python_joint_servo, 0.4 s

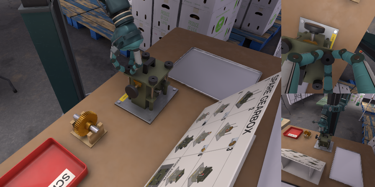R joints 77 1 101 12 -64 161, 186 -359 164, 0 0 -100, -51 86 0, 23, tips 0 -21 151, 16 9 151, -18 10 151. Torso joints 839. Base. Camera 120 -893 571, 14 69 -70, 98 -19 1
arm.servo_j([1.336, 0.020, 1.766, 0.210, -1.118, 2.811])
arm.gripper.move(0.023)
arm.move_thumb(0.000, -0.021, 0.151)
arm.move_index(0.016, 0.009, 0.151)
arm.move_middle(-0.018, 0.010, 0.151)
torso.move(0.839)
base.move(0.000, 0.000, 0.000)

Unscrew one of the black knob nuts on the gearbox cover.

arm.servo_j([1.432, 0.074, 1.717, 0.550, -1.348, 2.229])
arm.gripper.move(0.035)
arm.move_thumb(0.000, 0.016, 0.125)
arm.move_index(-0.027, -0.016, 0.107)
arm.move_middle(0.026, -0.016, 0.107)
